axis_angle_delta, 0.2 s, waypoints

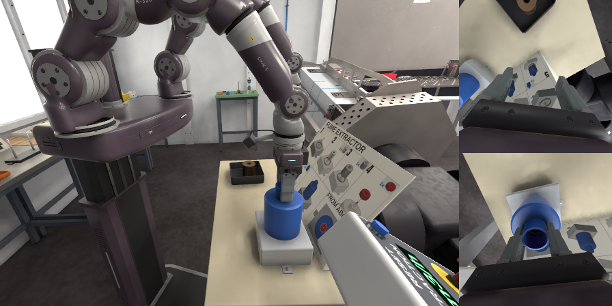R 492 -55 1031, 0 0 -100, -29 96 0, 43. L 467 268 1093, 0 -1 -100, 48 88 -1, 82. Base. Camera 523 -534 1348, -31 86 -41, 95 32 -4

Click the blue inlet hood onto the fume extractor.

right position: -0.1 0.0 -0.8; rotation: -0.24 0.97 0.03 0.2; gripper: 3.3
left position: 0.0 0.0 0.0; rotation: 0.53 0.45 0.72 0.5
base: 0.0 0.0 0.0
